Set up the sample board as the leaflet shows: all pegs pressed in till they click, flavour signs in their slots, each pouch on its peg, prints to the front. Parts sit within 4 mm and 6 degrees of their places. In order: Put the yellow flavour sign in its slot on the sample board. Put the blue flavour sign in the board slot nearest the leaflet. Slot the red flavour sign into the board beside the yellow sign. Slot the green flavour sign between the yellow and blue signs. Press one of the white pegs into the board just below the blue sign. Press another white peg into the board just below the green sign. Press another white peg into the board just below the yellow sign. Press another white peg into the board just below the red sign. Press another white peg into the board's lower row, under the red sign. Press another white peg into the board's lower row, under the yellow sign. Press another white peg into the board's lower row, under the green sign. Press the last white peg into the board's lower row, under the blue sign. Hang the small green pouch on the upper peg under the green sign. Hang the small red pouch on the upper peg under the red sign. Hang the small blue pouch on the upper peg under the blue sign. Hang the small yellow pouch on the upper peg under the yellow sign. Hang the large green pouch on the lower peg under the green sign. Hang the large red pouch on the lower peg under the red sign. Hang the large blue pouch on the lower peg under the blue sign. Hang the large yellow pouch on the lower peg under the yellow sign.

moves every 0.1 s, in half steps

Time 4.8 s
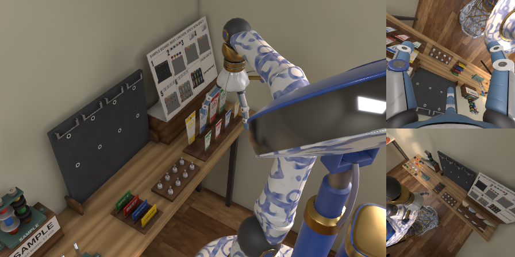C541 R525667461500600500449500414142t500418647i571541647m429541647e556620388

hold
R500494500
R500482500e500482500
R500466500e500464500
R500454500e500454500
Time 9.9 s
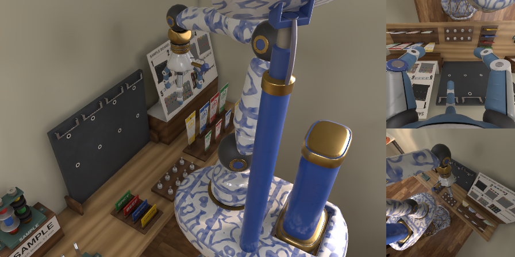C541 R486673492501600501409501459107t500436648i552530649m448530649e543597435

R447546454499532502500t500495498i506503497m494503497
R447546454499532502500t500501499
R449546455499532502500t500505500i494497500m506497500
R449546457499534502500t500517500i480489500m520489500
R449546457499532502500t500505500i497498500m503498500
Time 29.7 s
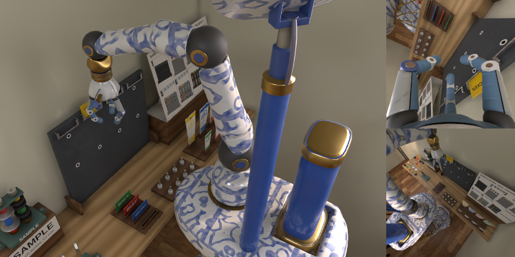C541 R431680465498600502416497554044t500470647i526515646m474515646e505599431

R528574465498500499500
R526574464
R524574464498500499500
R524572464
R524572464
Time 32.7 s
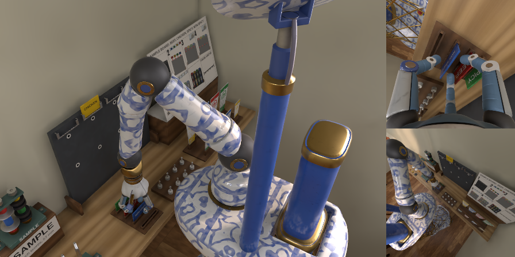C541 R448759440500600500416500554044t500470647i526515646m474515646e471618431

R500510500
hold
hold
Rt500503500i498499500m502499500
Rt500506500i496498500m504498500
R500500500
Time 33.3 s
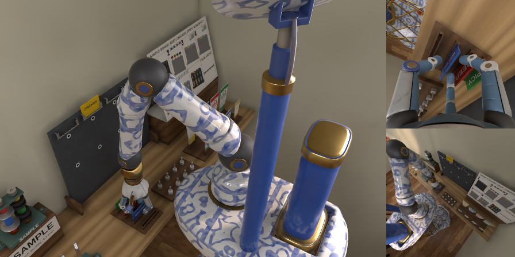C541 R448760440500600500416500554038t500474647i524514646m476514646e470619431

Rt500506500i496498500m504498500
Rt500506500i496498500m504498500
Rt500506500i496498500m504498500
Rt500506500i496498500m504498500
Rt500506500i496497500m504498500
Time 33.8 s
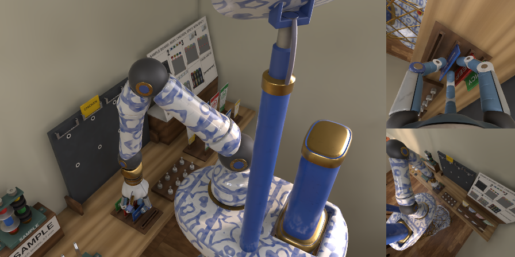C541 R448760440500600500416500554024t500482647i518511646m482511646e470619431

Rt500506500i496497500m504498500
Rt500506500i496497500m504497500
Rt500506500i496498500m504497500
Rt500506500i496498500m504497500
Rt500506500i496498500m504498500
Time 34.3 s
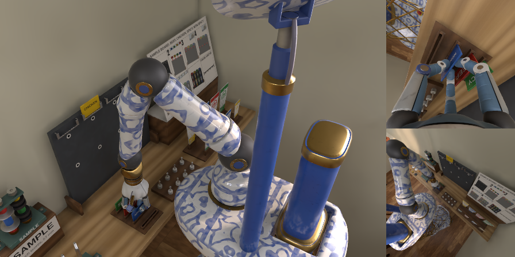C541 R448760440500600500416500554011t500490648i513508647m486508647e470619431

Rt500501499i496497500m505497500
Rt500500499i495497500m505497500
Ri495496499m506496499
Ri494496499m506496499
Ri494496499m506496499
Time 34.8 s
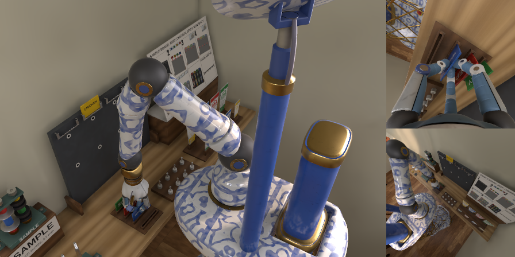C541 R448760440500600500416500554005t500489648i509506647m492506648e470619431

Rt500506497i496497497m505496497
Rt500512494i490493492m511492492
R500492500t500518490i483489487m517489486
R500486500t500519490i482488487m518488486
R500482500t500518490m517488487
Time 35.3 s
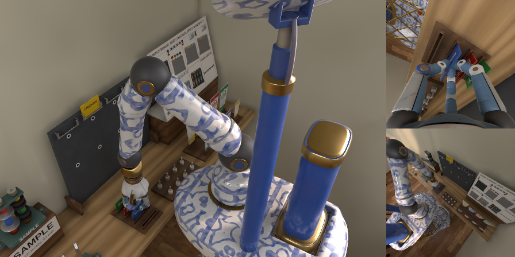C541 R448758440500600500416500554000t500491647i506505646m495505646e471618431

R500482500m516487487
R500480500
R502482501
R502482501i484487488
R500482500i482488487m518488486
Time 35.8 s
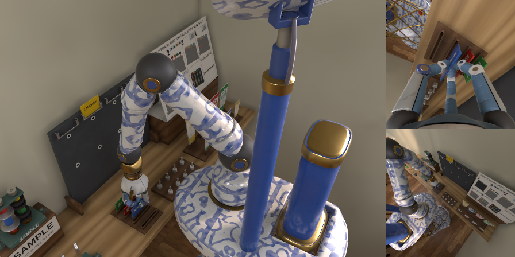C541 R448753440500600500416500554000t500491647i506505646m495505646e475615429

R500476500
R500468500
R500454500
R499440502
R499426510
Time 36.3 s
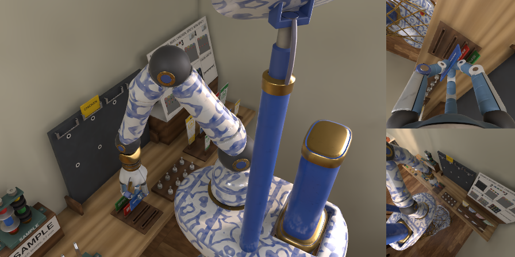C541 R448742441500600500416500554000t500491647i506505646m495505646e484609426

R502418520
R503420537
R505428552500500500500
R505436563502500501500
R506440567
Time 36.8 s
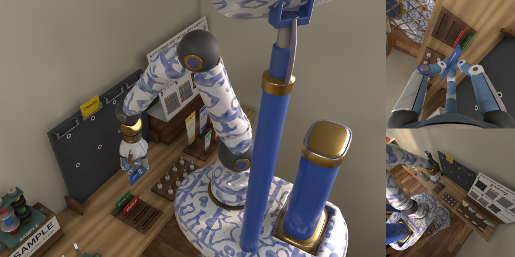C541 R449724451499600500416499554000t500491647i506505646m495505646e500601429

R504440566502500501500
R504442566
R506442569502500501500
R506442569
R506440569502500501500
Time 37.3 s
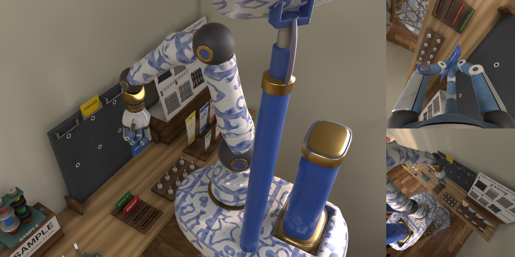C541 R451706471498600501416498554000t500491647i506505646m495505646e509598433

R506442567
R504442568502500501500
R504442568
R506442567502500501500
R508442568
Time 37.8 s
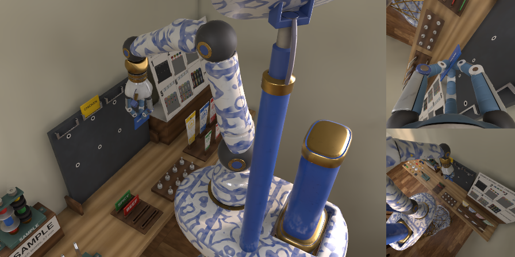C541 R452692487497600502416496554000t500491647i506505646m495505646e511598436

R508442569502500501500
R506442569
R506442569502500501500
R506442567
R506442569501502503500
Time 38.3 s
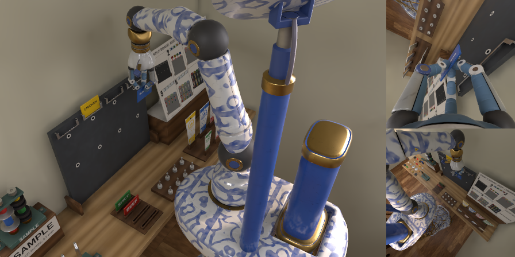C541 R454675507496600502416495554000t500491647i506505646m495505646e506600441

R501444570e463516524
R489452570502500501500
R472466569
R458488560502500501500
R450504545
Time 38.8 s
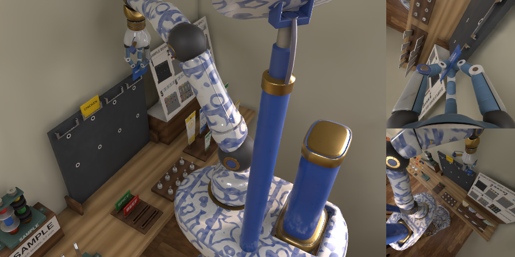C541 R449666523495600503416494554000t500491647i506505645m495505646e493606451

R457510529
R469508520
R484504510
hold
R500500500
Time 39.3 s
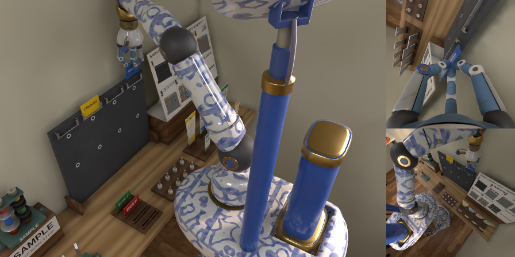C541 R442667527495600503416494554000t500491647i506505645m495505646e487611456

hold
hold
R500504500
R498506499499500497500
R498508499
R497508501499502497500
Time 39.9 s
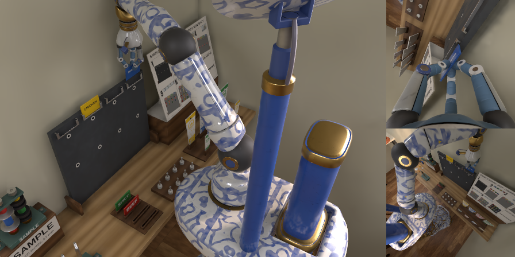C541 R441668527496600503416495554000t500491647i506505645m495505646e487612456

R498508499499502497500
R497508501499502496500
R497508501
R497508501
R500508500
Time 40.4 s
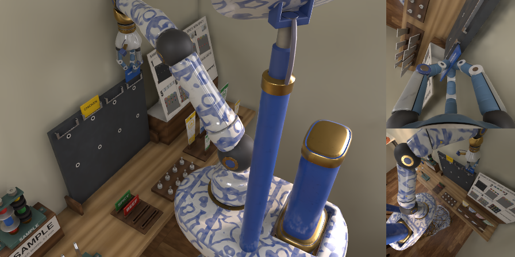C541 R441671527498600502417497555000t500491647i506505645m495505646e485613457

R500508500
R500508500
R500508500
R500508500
R500508500
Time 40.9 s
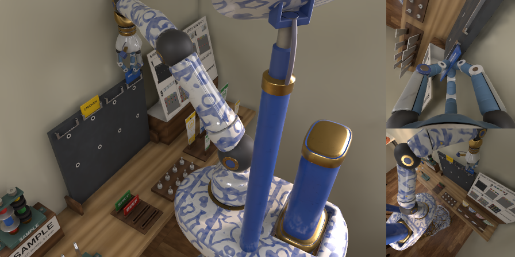C541 R441673527498600503417497555000t500491647i506505645m495505646e485613457

R500508500
R500508500
R500508500
R500508500
R500508500
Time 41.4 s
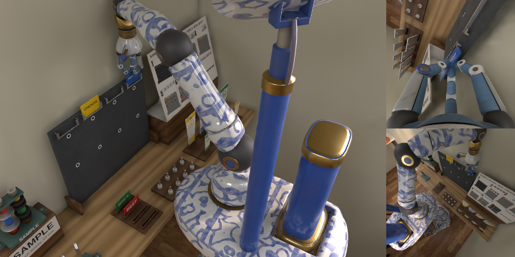C541 R441676528498600503417497555000t500491647i506505645m495505646e485613457

R500506500
R500504500
hold
R500500500
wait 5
Rt500509495i490493493m510493493
Rt500501500i499499500m501499500
Rt500499500i501500500m499500500
Rt500499500i501501500m499501500
Rt500498499i502501499m498501499
Rt500498499i502501499m498501499
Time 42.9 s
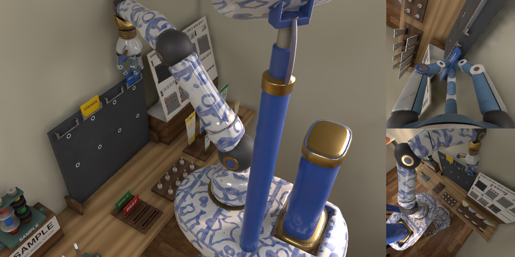C541 R441676528498600502417497555005t500488647i508507646m493507646e485613457

Rt500492499i507503500m492503500
Rt500488500i514506501m485506501
Rt500484500i517508501m482508501
Ri513506501m487506501
hold
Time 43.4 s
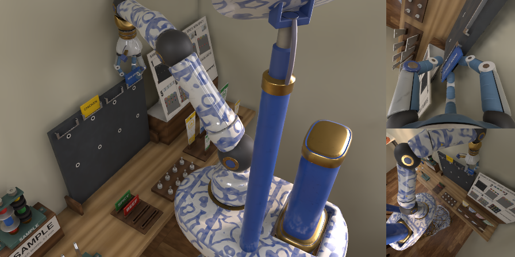C541 R441676528498600503417497555038t500472646i523514646m477514647e485613457

hold
R500492500
R500476500
R500462500
R500458500
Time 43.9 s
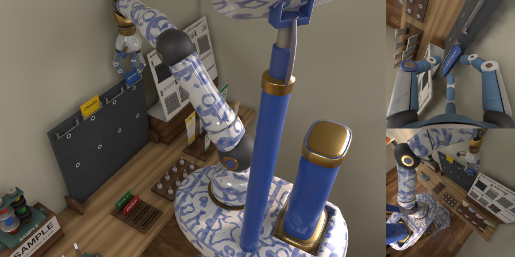C541 R441671528498600503417497555043t500470646i526515647m474515647e485613457

R500468500
R500484500
hold
hold
R511498493
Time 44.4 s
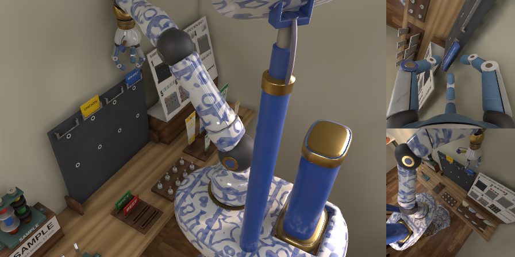C541 R441667528498600503417497555043t500470646i526515647m474515647e485613458

R524496484
R539496475
R551498466
R551506451
R543518438499500497500
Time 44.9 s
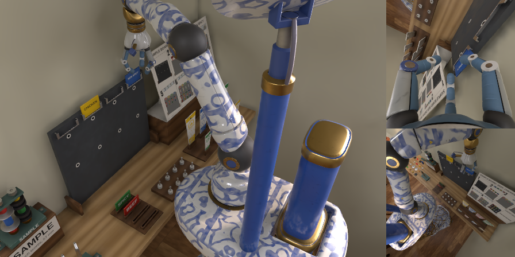C541 R451667520498600503417496555043t500470646i526515647m474515647e495605449

R522536431
R501550431
R489556434
R487558435
R485556434498500499500
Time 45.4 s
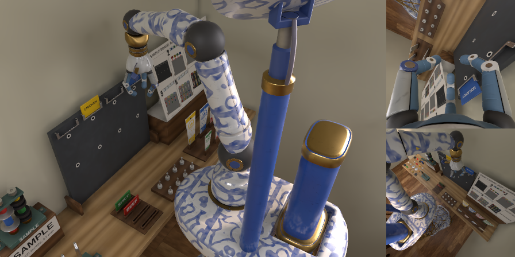C541 R452680502499600503417498555043t500470646i526515647m474515647e504600440

R485556434
R485556434
R485558434498498499500
R485558434
R486558437
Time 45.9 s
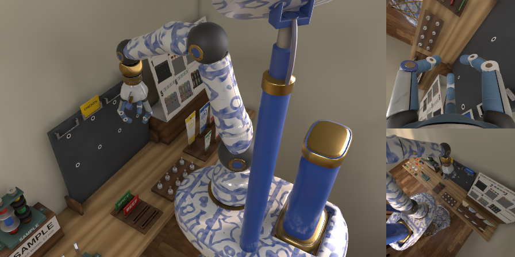C541 R448696485500600502416499555043t500470646i526515647m474515647e505599436

R487556435
R487556435
R485556434
R485556434498500499500
R486556433e471510480
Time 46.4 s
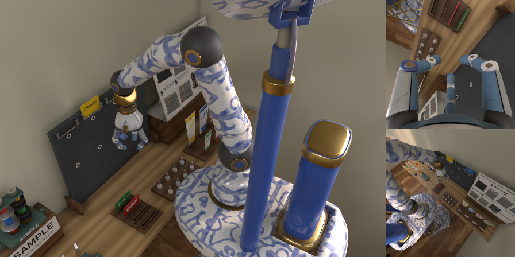C541 R445711467500600501416499555043t500470646i526515647m474515647e501600433

R485558434
R484558436497498501500
R486558439
R488564444
R490570453
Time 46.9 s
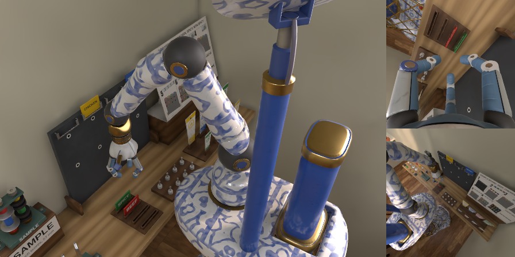C541 R441727451500600500416500554043t500470646i526515647m474515647e491605428

R493578468
R497582482
R498576493
R499566497
R500552500
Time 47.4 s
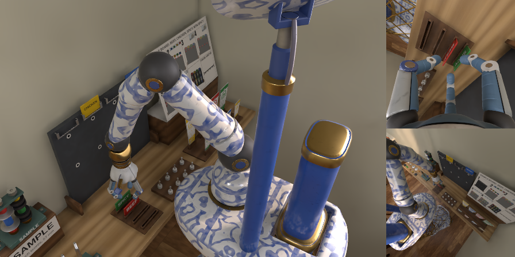C541 R440748446501600500416500554043t500470646i526515647m474515647e476614428

R501536503
R501518503
hold
hold
hold
R500502500
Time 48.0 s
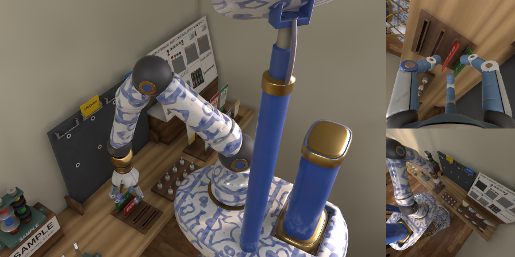C541 R440753446500600500416500554043t500470646i526515647m474515647e473617430

R500506500
R500512500
R500514500
R500518500
R500520500
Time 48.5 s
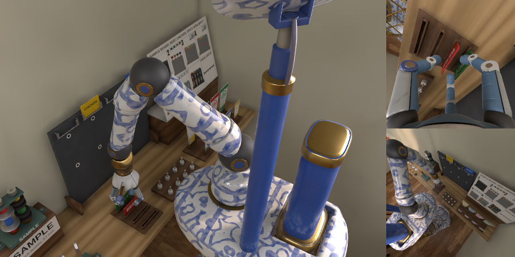C541 R440755446500600500416500554043t500470646i526515647m474515647e470619431

R500518500
R500516500
R500512500
R500508500
hold
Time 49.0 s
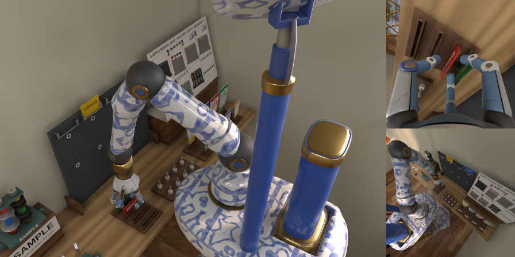C541 R440760446500600500416500554043t500470646i526515647m474515647e468622432

hold
Rt500502500i497499500m503498500
Rt500504500i496497500m505497500
Rt500504500i496497500
Rt500504500i496497500m505497500
Rt500504500i495498500m505497500
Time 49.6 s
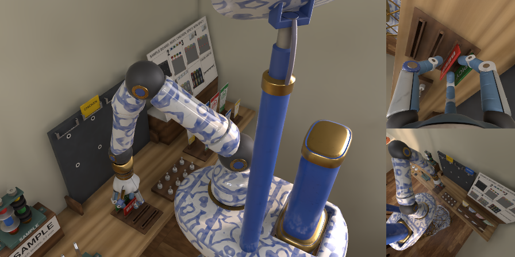C541 R440760446500600500416500554034t500474646i522512647m479512647e468622432

Rt500504500i495498500m505497500
Rt500504501i495498500m505497500
Rt500504501i495497500m505497500
Rt500505500i495497500m505497500
Rt500506500i495497500m505497500
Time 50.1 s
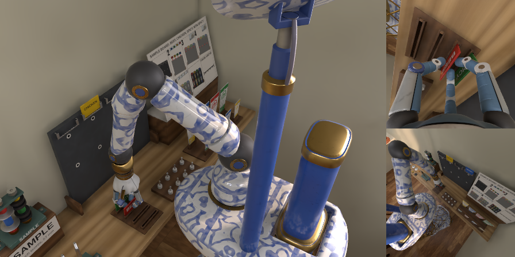C541 R440760446500600500416500554019t500481647i515509647m486508647e468622432

Rt500506500i495497500m505497500
Rt500506500i495497500m505497500
Rt500506500i495497500m506497500
Rt500506499i495497499m506497499
Rt500501499i495497499m501499499
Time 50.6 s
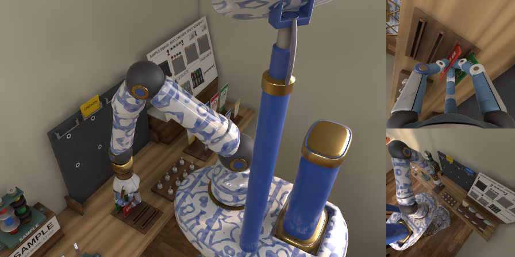C541 R440760446500600500416500554005t500488648i509506647m493505648e468622432

Rt500503499i498498499m503497498
Rt500509496i491494495m510493494
Rt500515492i485490489m517489488
Rt500518489i481488485m521487484
Rm520487485
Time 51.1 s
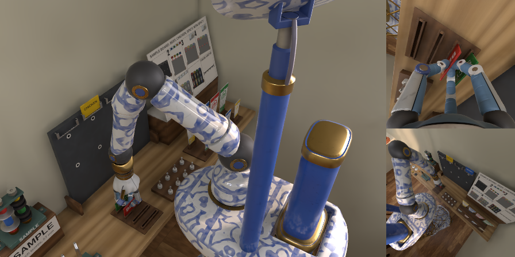C541 R440760446500600500416500554001t500489647i506504646m494504647e468622432

R500492500t500517491i482488487m519487486
R500486500i482488486
R502482501
R499482502
R500482500
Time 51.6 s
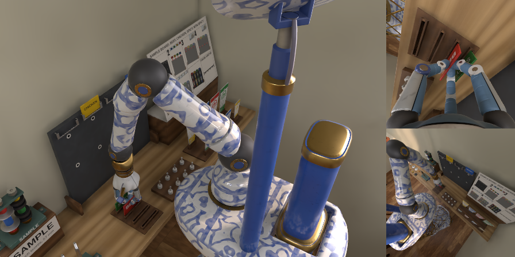C541 R440757446500600500416500554000t500490647i506504646m495504646e470619431

R500482500
R500482500
R500482500
R500476500
R500468500
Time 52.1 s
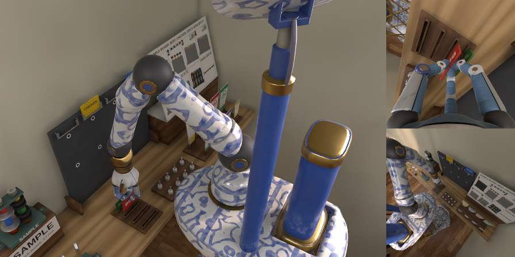C541 R440751446500600500416500554000t500490647i506504646m495504646e473616430

R500454500
R500440500
R498424499
R491416501e555464479
R482412503
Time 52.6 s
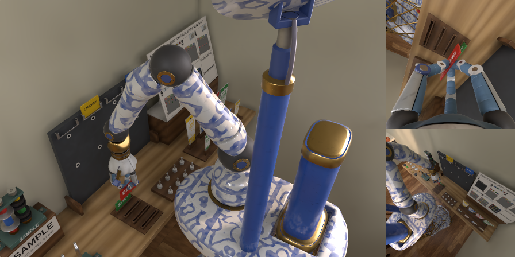C541 R439734446499600500416499554000t500490647i506504646m495504646e486607426

R476414503
R469416505502500501500t500517490m520487485
R465418506
R464418508502500501500
R463416509502500501500
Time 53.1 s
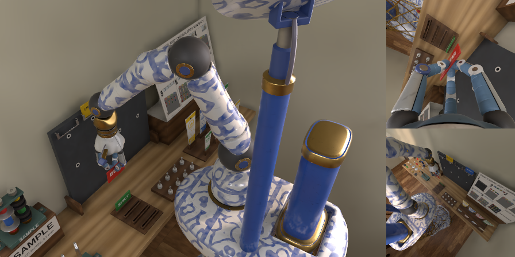C541 R432714447499600501416499554000t500490647i506504646m495504646e496602426

R464416508501500503500
R462418507501500503500
R462418507
R462418507502500501500
R465420506
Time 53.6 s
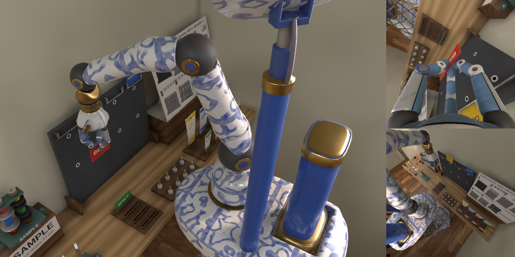C541 R422690449497600502416496554000t500490647i506504646m495504646e498601426

R465420506501500503500
R463420505501500503500
R460420506
R452432514502500501500
R442450526501500503500
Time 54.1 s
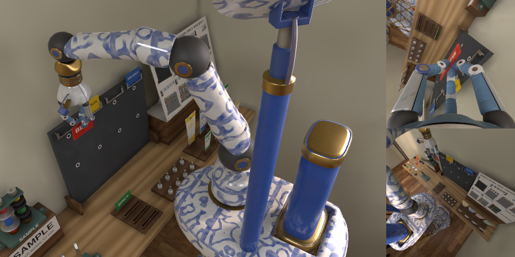C541 R412669451495600503416494554000t500490647i506504646m495504646e493603427

R437478533
R441500534
R453510529
R468508521e463526505
R486504512
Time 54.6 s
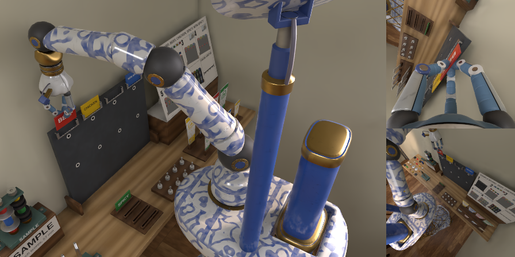C541 R399667458495600503416494554000t500490647i506504646m495504646e479612430

hold
hold
hold
hold
R498502499
R497506501501500498500
